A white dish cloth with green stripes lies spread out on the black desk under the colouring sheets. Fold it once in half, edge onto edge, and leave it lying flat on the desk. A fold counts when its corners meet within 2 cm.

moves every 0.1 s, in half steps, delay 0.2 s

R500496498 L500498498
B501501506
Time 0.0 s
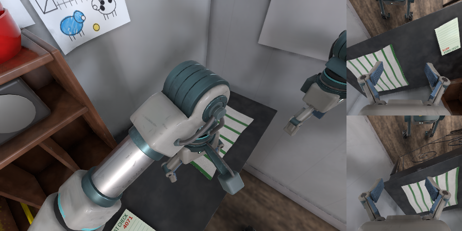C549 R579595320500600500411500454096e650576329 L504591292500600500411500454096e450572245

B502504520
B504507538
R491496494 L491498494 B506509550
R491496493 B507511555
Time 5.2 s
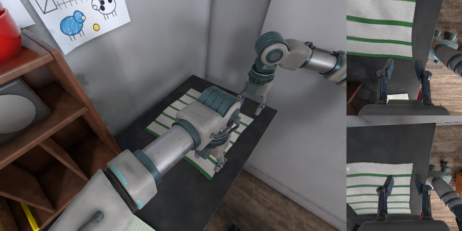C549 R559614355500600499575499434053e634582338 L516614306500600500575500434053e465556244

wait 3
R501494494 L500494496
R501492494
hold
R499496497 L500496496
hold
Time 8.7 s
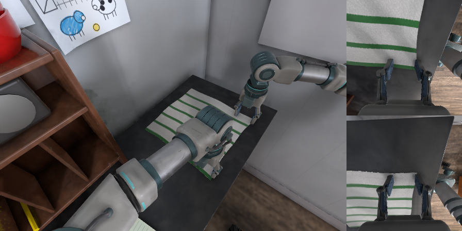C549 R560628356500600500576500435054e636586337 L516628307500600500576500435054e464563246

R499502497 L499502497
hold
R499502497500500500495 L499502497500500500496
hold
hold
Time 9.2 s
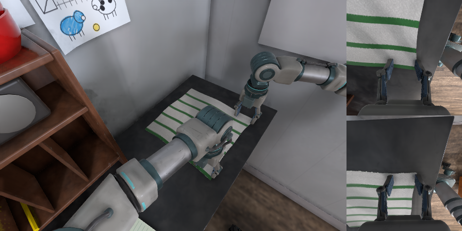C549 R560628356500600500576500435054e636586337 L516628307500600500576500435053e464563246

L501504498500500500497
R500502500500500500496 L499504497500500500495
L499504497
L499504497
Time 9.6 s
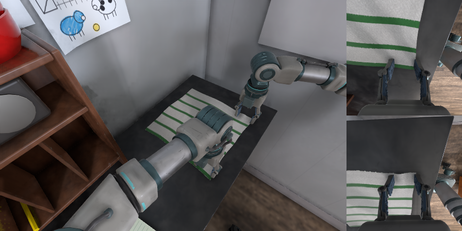C549 R560628356500600500576501435050e637586337 L516628307500600500576500435049e464563246

L499502497
R498502499500500500495 L499502497500500500495
hold
R501504498500500500495 L499504497500500500496
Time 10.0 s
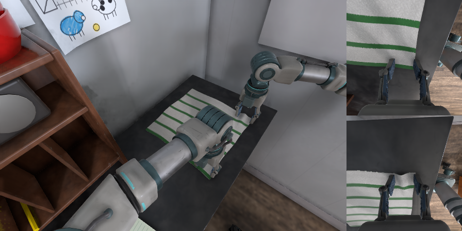C549 R560628356500600500576500435045e637586337 L516628307500600500576500435044e464563246

R501502498
hold
hold
R498504499500500500496 L499502497500500500495
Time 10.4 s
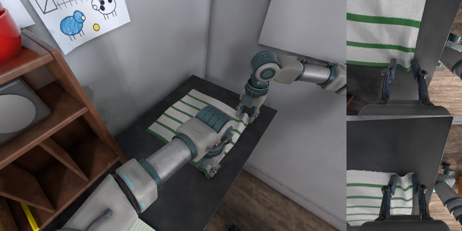C549 R560628356500600500576500435038e637586337 L516627307500600501576500435039e464563246

hold
R499502497 L501504498
hold
R501502498500500500496 L499504497500500500496
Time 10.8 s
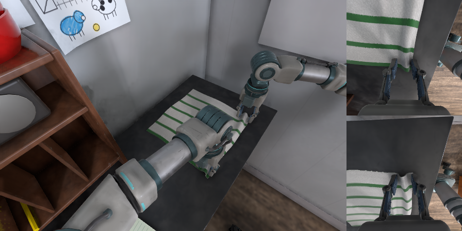C549 R560628356500600500576500435035e636586337 L516627307500600501576500435035e463563246

hold
L499502497
R498504499501500498497 L499504497500500500497
hold
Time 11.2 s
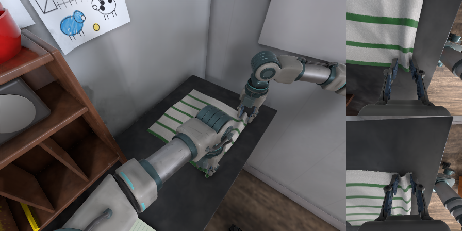C549 R560627356499600500576500435031e637586337 L516627307500600501576500435031e464563246

R501502498500500500500
R501502498500500500497 L499502497500500500497
hold
R498504499500500500497 L501504498500500500497
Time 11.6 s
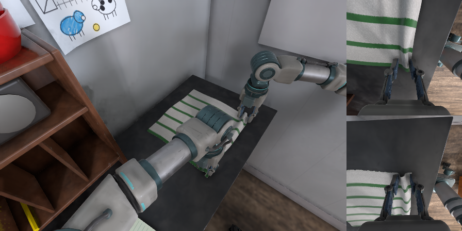C549 R560627356500600500576500435027e636586337 L516627307500600501576500435027e463563246

hold
R501502498 L499504497498500499497
R501502498500500500497
hold
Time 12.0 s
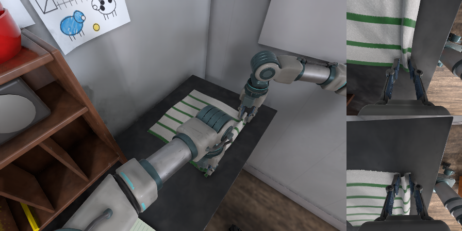C549 R560627356500600500576501435024e636586337 L516627307500600501576500435022e464563246

R499504497
R499504497500500500497 L500502496500500500497
L500504496500500500508
R498502499500500500497 L501504498500500500497
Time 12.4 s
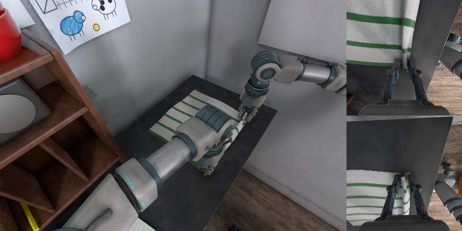C549 R560627356500600500576501435019e637586337 L516627307500600500576500435019e464563246

hold
hold
R501502498 L499502497
R501504498
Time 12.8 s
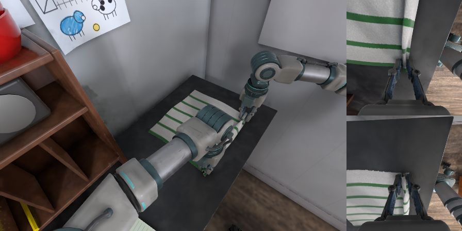C549 R560627356499600500576501435016e636586337 L516627307500600500576500435016e464563246

L499504497
hold
R501502498
hold
hold
R499504497
hold
hold
R501502498
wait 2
R501504498
L500502496
hold
L499504497
R499502497
hold
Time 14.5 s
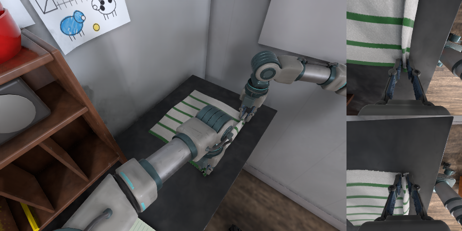C549 R560627356499600501576501435015e637586337 L516627307500600500576500435015e463563246

hold
R501504498
hold
hold
hold
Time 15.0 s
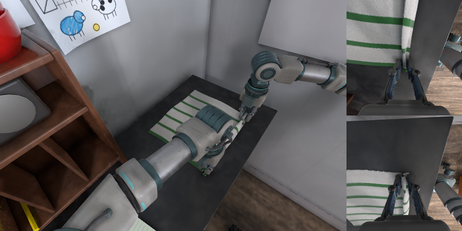C549 R560627356499600501576501435015e637586337 L516627307500600500576500435015e464563246

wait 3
R499502497
hold
hold
R501504498 L499502497
hold
hold
L501504498
R501502498
hold
hold
R499504497
hold
hold
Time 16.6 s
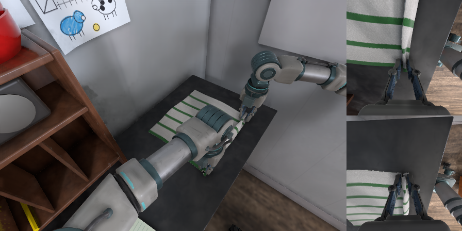C549 R560627356499600501576501435015e637586337 L516627307500600500576500435015e464563246

L499502497
hold
L499504497
R501502498
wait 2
R501504498
R499504497501500498496 L499502497500500500496
hold
L499504497
R500502500
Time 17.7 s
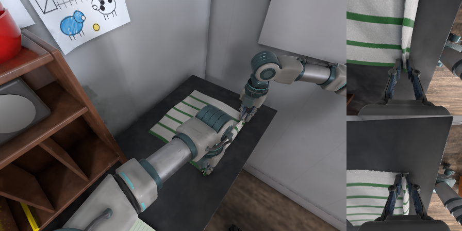C549 R560627356500600501576501435012e637586337 L516627307500600500576500435013e464563246

R500502500498500499497 L502504496500500500497
R501504498
R501504498500500500497 L499502497500500500497
hold
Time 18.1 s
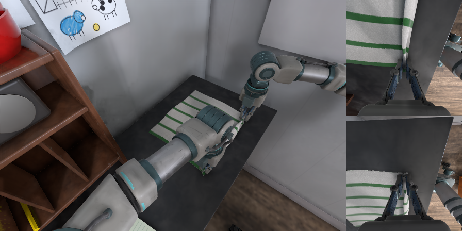C549 R560628356500600500576500435008e636586337 L516627307500600501576501435008e464563246

R501502498 L499504497
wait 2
R501504498500500500490 L499504497498500499490
hold
L502504496
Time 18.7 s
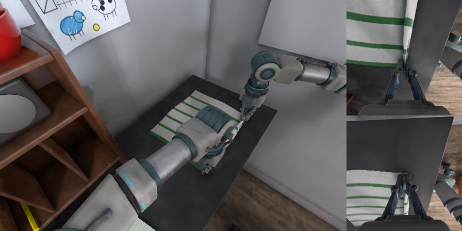C549 R560628356500600500576501435006e636586337 L516627307500600501576501435005e463563246

hold
hold
R499494497 L502494496
R499484497 L500486496
R498474499 L499478497
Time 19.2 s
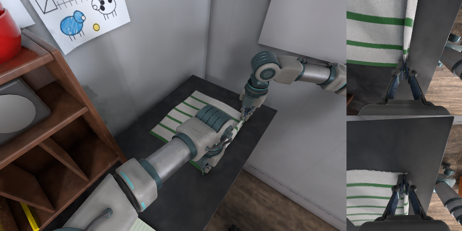C549 R560628356499600500576501435003e637586337 L515627307500600500576500435003e464563246

R497470501 L496472498
R492468503 L493468501
R489468506 L492466503
R488466508 L488466508
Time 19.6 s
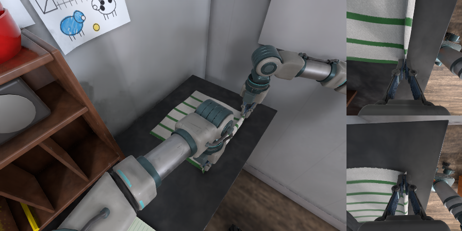C549 R559623357499600500576501435003e636585337 L515623307500600500576500435003e464561245

R485466508 L482468509
R483468512 L481468513
R479468517 L477468516
R476470519 L476472519
